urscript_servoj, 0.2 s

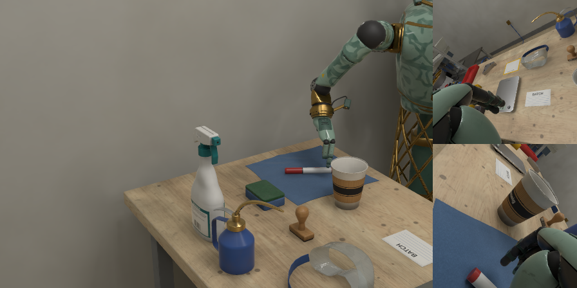R joints 111 0 -42 124 -54 69 30, 343 -293 943, 0 0 -100, 97 25 0, 24, tips 12 14 104, 13 65 105, 5 37 62. L joints 141 4 84 83 104 86 -102, 378 -37 1250, 0 0 -100, -100 0 0, 81, tips 13 10 103, 18 -89 104, 3 -89 105. Torso joints 780. Camera 1943 -129 1739, -87 -26 -42, -27 96 -3
servoj([1.9443, -0.0064, -0.7402, 2.1674, -0.9386, 1.2042, 0.5265]) # right
rq_move(179) # right
set_thumb([0.012, 0.014, 0.104]) # right
set_index([0.013, 0.065, 0.105]) # right
set_middle([0.005, 0.037, 0.062]) # right
servoj([2.4561, 0.0740, 1.4584, 1.4548, 1.8170, 1.5070, -1.7821]) # left
rq_move(0) # left
set_thumb([0.013, 0.010, 0.103]) # left
set_index([0.018, -0.089, 0.104]) # left
set_middle([0.003, -0.089, 0.105]) # left
set_torso([0.780])

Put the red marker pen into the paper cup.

servoj([1.9256, -0.0017, -0.7272, 2.1428, -0.9251, 1.1948, 0.5292]) # right
set_index([0.012, 0.065, 0.105]) # right
set_middle([0.005, 0.037, 0.063]) # right
servoj([2.4557, 0.0732, 1.4582, 1.4535, 1.8169, 1.5070, -1.7826]) # left
